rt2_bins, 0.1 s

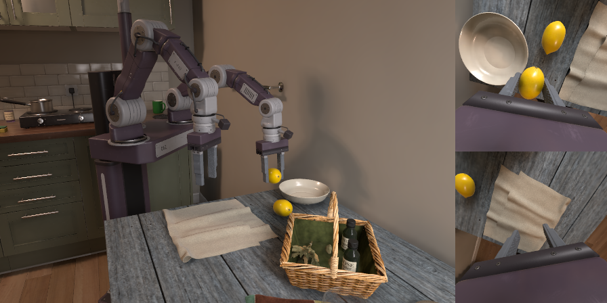R 411 -277 960, 0 0 -100, -11 -99 0, 59. L 545 11 876, 6 0 -100, -67 -74 -4, 53. Camera 819 -1084 1297, -37 89 -27, 92 38 -1

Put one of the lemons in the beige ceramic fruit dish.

0 128 128 128 128 128 128 118 144 139 128 127 119 131 173
